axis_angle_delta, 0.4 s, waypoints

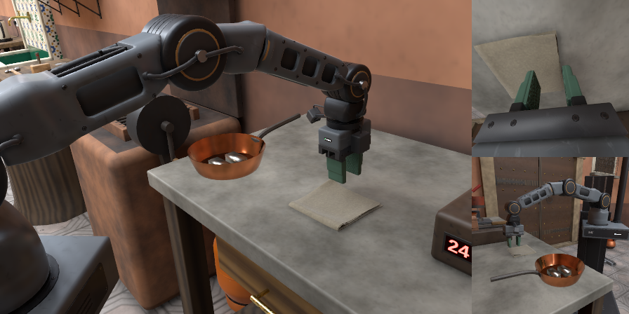R 486 -468 58, 3 -2 -100, 71 -70 4, 36. Camera -303 -389 452, 90 16 -41, 14 -99 -8

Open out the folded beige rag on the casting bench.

position: -0.7 -1.6 -4.1; rotation: -0.48 0.21 -0.85 1.0
